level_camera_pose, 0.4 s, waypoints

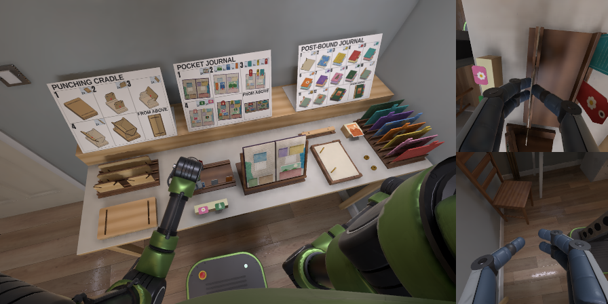R 588 705 65, 13 71 -69, -99 4 -15, 21, tips 0 -20 145, 12 18 147, -12 18 146. L -128 811 347, 7 100 -7, -24 9 97, 0, tips 0 7 145, 12 -8 146, -12 -8 146. Base. Camera 1704, 0 85 53, 100 0 0
R647676266513571431401504485021t500500500i500500500m500500500 L468703337507600493476509597000t500500500i500500500m500500500 B500500500

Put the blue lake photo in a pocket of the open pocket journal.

R647676266514571431401504484021 L468700337t500495498i500502500m500504499 B499500500
